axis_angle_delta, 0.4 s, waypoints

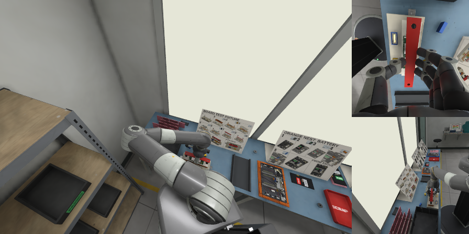R 361 -142 120, 5 -2 -100, 81 -59 5, 22, tips 0 -23 175, 30 23 178, 0 22 178, -30 21 178. Base. Camera 14 135 1061, 62 -19 -76, -29 -96 0

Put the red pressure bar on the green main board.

position: 0.0 0.0 -1.5; rotation: -0.79 -0.30 0.53 0.6; gripper: 0.7; thumb: 0.0 2.9 -1.4; index: 0.0 -1.6 -0.6; middle: 0.0 -1.7 -0.6; ring: 0.0 -1.8 -0.7
base: 0.0 0.0 0.0
